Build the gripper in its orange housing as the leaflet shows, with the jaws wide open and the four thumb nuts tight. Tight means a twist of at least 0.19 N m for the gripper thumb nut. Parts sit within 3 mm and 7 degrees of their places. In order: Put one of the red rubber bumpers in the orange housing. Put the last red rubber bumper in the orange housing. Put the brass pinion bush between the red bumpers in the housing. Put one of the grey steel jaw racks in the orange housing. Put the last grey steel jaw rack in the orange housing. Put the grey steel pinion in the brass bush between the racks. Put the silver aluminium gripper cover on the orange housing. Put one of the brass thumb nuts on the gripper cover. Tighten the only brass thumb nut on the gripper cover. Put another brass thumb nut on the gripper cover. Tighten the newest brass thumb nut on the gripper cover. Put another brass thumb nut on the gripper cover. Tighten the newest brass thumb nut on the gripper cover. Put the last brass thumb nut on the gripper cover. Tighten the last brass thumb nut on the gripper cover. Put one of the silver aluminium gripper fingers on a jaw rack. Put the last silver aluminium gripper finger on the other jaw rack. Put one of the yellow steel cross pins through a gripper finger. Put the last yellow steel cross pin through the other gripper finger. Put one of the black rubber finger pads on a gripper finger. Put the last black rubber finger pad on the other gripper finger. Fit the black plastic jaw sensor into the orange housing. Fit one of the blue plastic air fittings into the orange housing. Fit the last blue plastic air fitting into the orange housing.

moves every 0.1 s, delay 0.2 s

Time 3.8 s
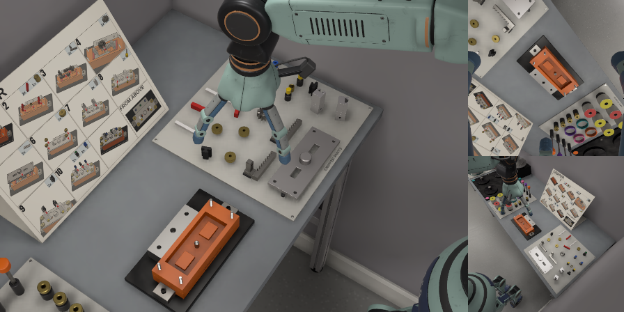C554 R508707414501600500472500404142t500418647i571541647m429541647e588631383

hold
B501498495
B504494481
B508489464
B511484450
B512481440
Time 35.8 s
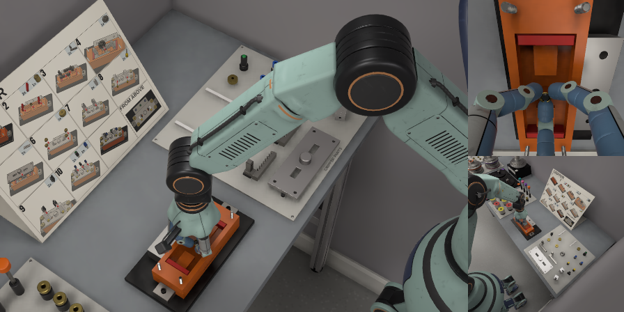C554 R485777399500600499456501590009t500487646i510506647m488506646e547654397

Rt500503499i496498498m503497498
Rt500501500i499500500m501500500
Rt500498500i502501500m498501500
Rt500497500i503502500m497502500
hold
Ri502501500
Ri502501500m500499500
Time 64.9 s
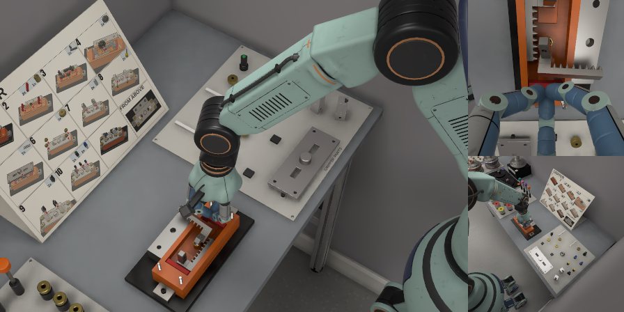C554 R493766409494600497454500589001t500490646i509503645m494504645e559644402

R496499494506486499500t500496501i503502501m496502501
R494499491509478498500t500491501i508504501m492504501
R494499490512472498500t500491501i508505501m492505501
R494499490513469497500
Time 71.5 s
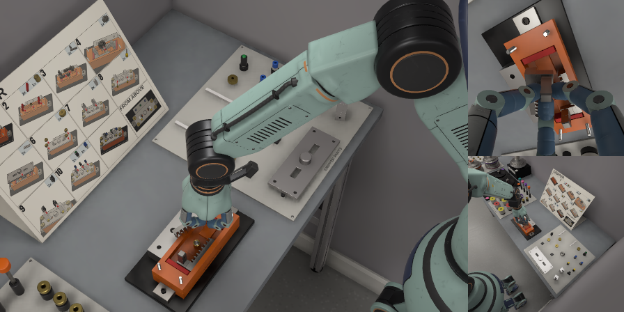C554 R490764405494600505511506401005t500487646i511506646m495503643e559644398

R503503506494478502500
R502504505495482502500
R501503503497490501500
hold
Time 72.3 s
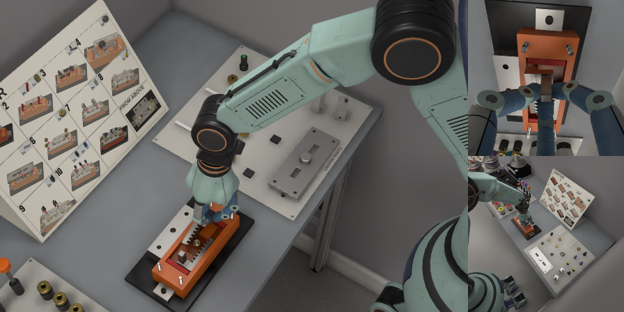C554 R491766407492599491550496413005t500487646i511506646m495503643e559644403

R500504500492506503500
R501503501494504502500
R500500500498502501500
hold
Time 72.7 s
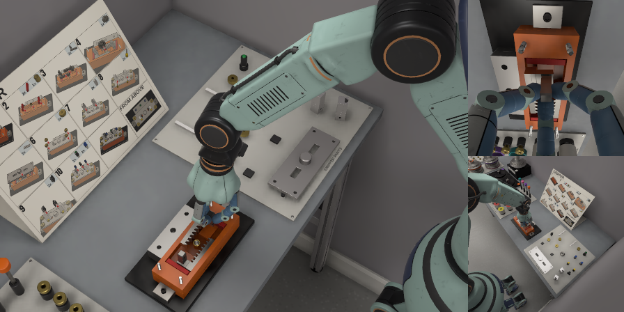C554 R491767407488598485545492411005t500487646i511506646m494503643e559645404

hold
hold
R501500501498500502500
R501500501497501503500
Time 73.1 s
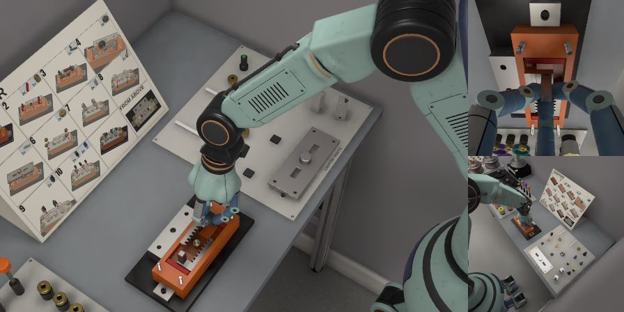C554 R491767407488598484544491411005t500487646i511506646m494503643e559644404

R500501500498501502500
R500503500i492490494
R500504500500501501500
R500503500501502502500
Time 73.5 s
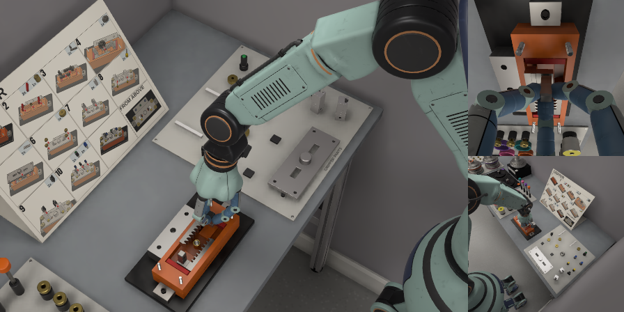C554 R491768407485597482544490411005t500487646i512506646m494503643e559644405

R499502500502503503500
R499502501502503503500
R500503500
R500504500
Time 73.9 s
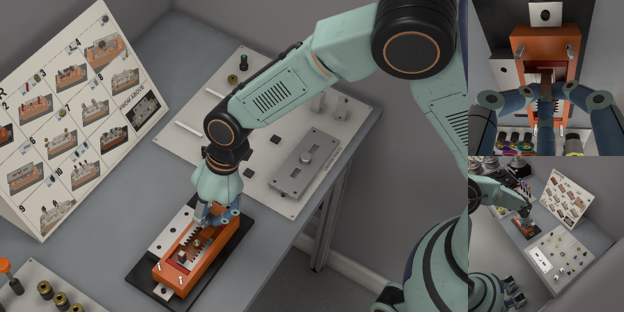C554 R491769407481597484541493409005t500487646i512506646m494503643e560644405

R500505500
R500505500
R500503500
hold
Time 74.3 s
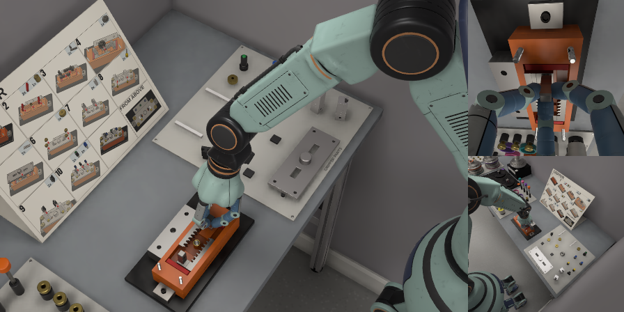C554 R491771407481597485540493409005t500487646i512506646m494503643e558645405

hold
R499501500t500505498i496495498m502498499
Rt500501500i500500501m501500500
Rt500498500i502501500m498501500
Rt500496500i503501500m496502500
R500501500t500493500i505503499m492505501
Rt500493499i506503499m491505502
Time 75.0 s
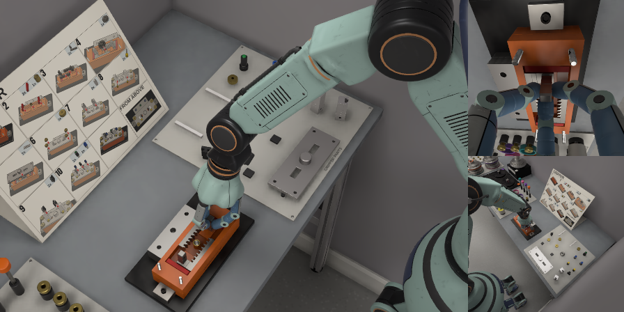C554 R490772407481597485540494409009t500486647i513508647m494503644e558645405

Rt500497500i503502500m493505502
Rm495503502
hold
hold
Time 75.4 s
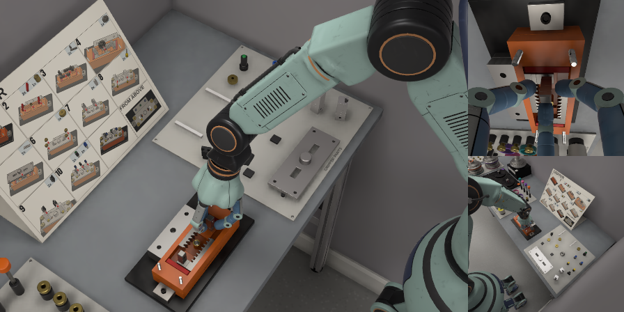C554 R490772407481597485540494409024t500479646i518510646m485509645e558645405

hold
R500492501500501500500t500491500i507505500m492505500
R501483504500503499500
R506478516499509498500m493504500
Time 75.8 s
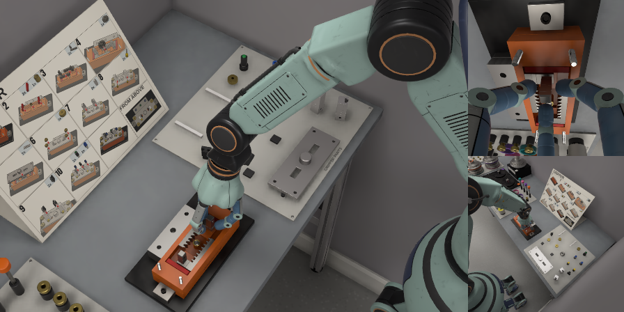C554 R490771407480597485540494409028t500478647i519511646m481511646e559645405

R512478530499516496500
R518485546498523493500
R521494555498527492500
R522500560498530492500
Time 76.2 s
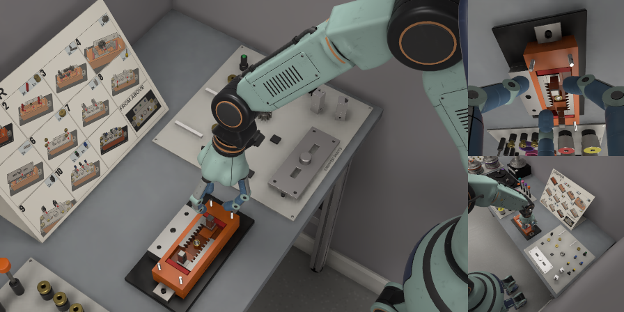C554 R495762419483598487518490402042t500471647i525515646m475515646e566641408

R522502560499531492500
R523503561499533492500
R522502560500533493500
R523503560501533493500
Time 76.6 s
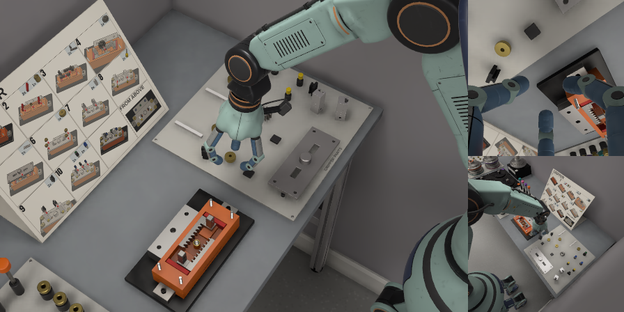C554 R504762442488599490478488403043t500471647i525515646m475515646e567642414

R523504559501533493500
R522509559502534493500
R521515557502533494500
R517526545502529495500
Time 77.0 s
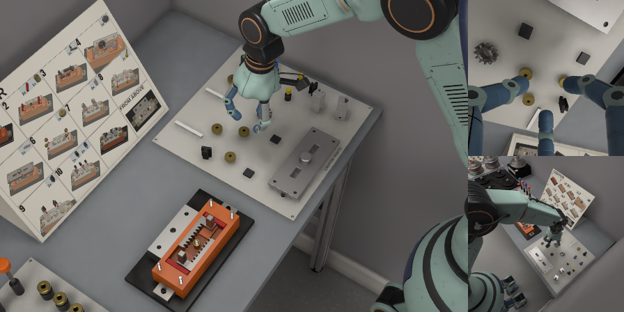C554 R515764471495600496428494431043t500471647i525515646m474515646e567648428

R512535532503524496500
R506533517503515498500
R502525506502507499500
R500513501
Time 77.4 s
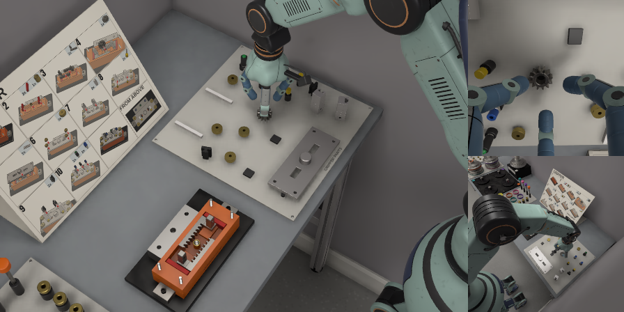C554 R520777486500600499408500460043t500471647i525515646m474515646e564657438

hold
hold
R500500499
hold
hold
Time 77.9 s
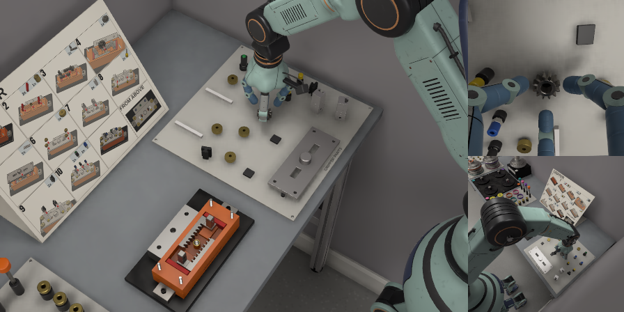C554 R520780486501600500408500462043t500471647i525515646m474515646e563659439

R500505500500501500500
R500510500
R500511500
R500509500
R500506500
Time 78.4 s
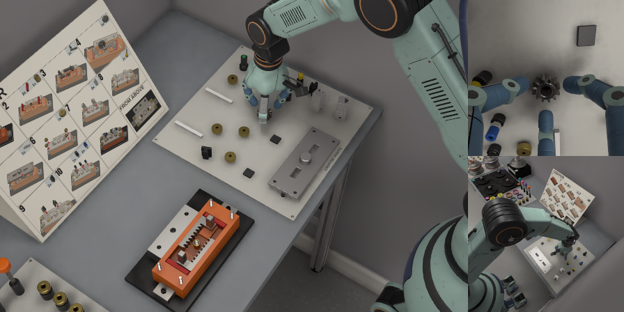C554 R521783486501600500407501463043t500471647i525515646m474515646e562660440

hold
hold
hold
Rt500505500i496497500m504498500
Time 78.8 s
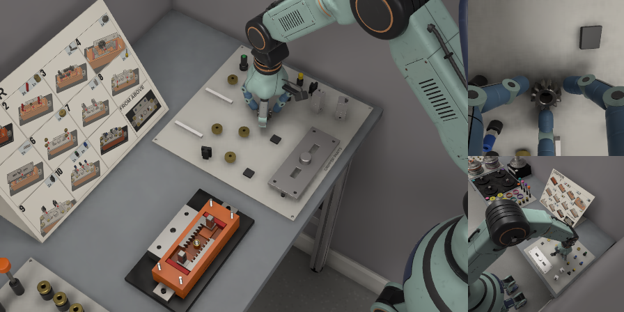C554 R520785486501600500407500463043t500471647i525515646m474515646e561661440

hold
Rt500505500m504498500
Rt500505500i496498500m504498500
Rt500505500i496498500m504498500
Rt500505500i496498500m504498500
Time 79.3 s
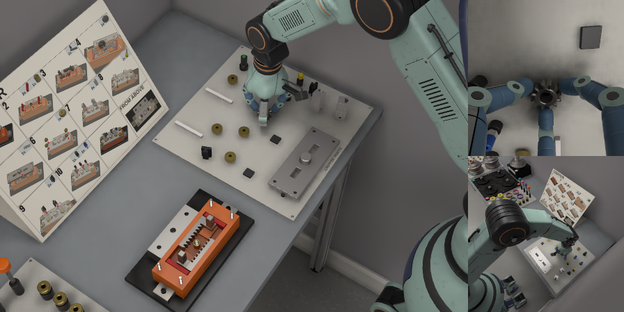C554 R520785486501600500407500463032t500477647i521512646m479512646e561661440

Rt500502499i498499499m502499499
Rt500505497i494496497m506496497
Rt500507497i492495496m508495496
Rt500507497
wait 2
R500491500
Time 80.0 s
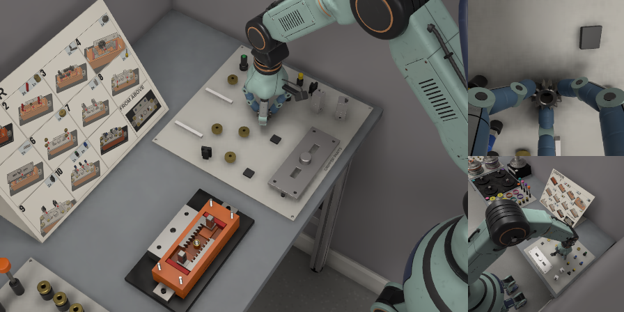C554 R520785486501600500407500463028t500479646i519512646m481512646e561661440

R499481499
R498469494500501500500
R495460486
R488459472500502500500
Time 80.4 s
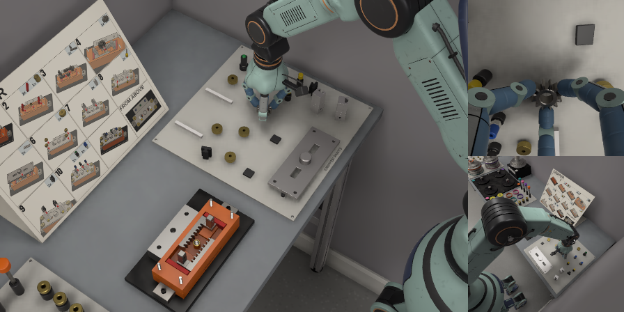C554 R520779486501600500407500463028t500479646i519512646m481512646e563659439

R483467457
R479480448499502500500
R476490443499502500500
R475496441499502500500
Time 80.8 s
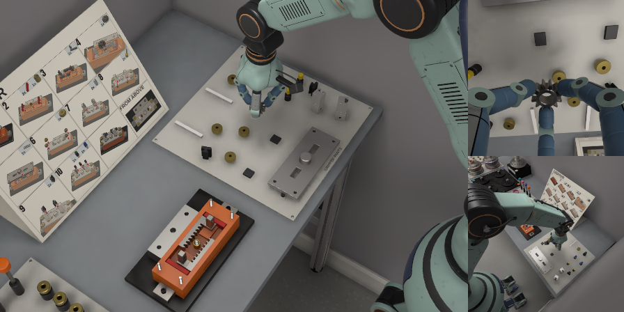C554 R513763469500600500406500466028t500479646i519512646m481512646e566647425

R475497440499503500500
R476498441
R476499441499502500500
R475498440499502500500
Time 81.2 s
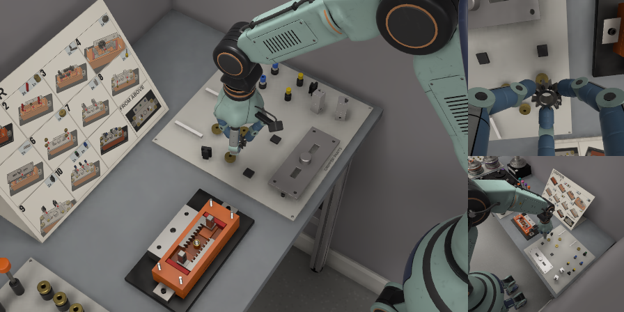C554 R503762443501600500405501469028t500479646i519512646m481512646e563644414

R476498441499502500500
R476500440499502500500
R476504442499502500500
R479514449499502500500
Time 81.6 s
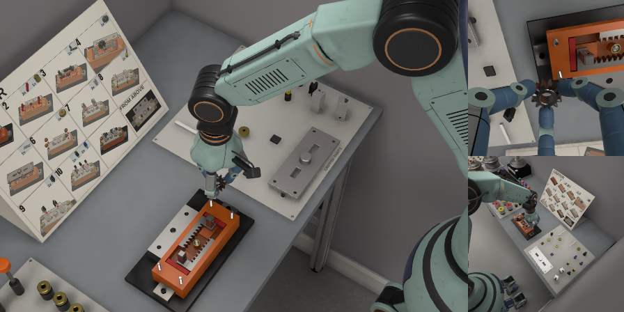C554 R492761417501600500404501472028t500479646i519512646m481512646e559644404

R483522459
R490524476499501501500
R496521491
R500512499
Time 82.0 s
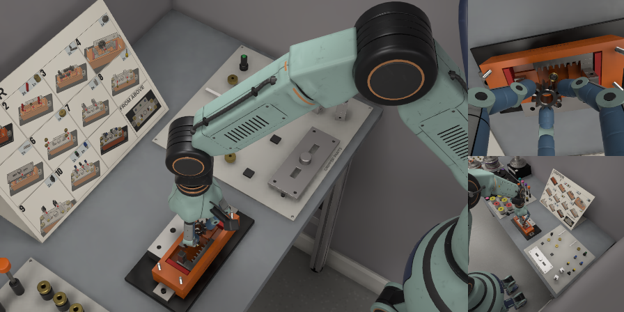C554 R485769399501600500403501474028t500479646i519512646m481512646e551650397

R500504500
Ri493494497m507495497
hold
hold
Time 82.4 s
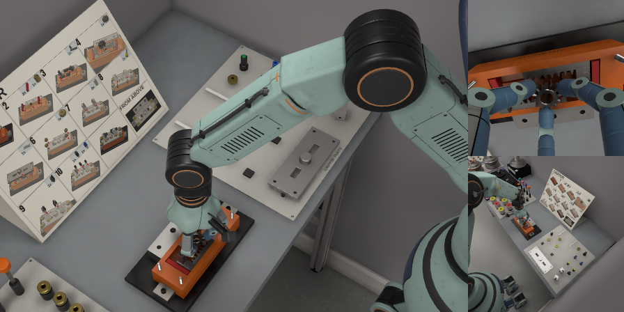C554 R485772399501600499403500474028t500479646i519512646m481512646e549651397

R500501501
R500502501
R500503500501500501500
R500503500
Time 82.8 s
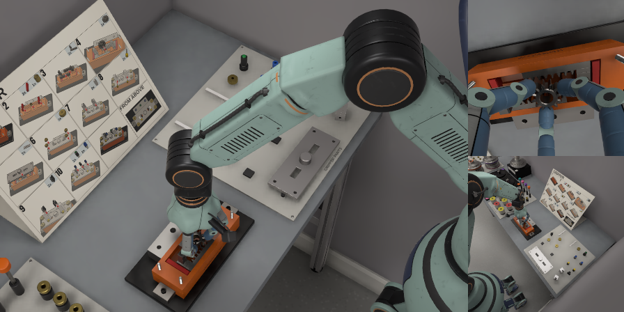C554 R485772399500600499403500474028t500479646i519511646m481512646e549651397

R501503500
R501503500
R500503500
R500503500
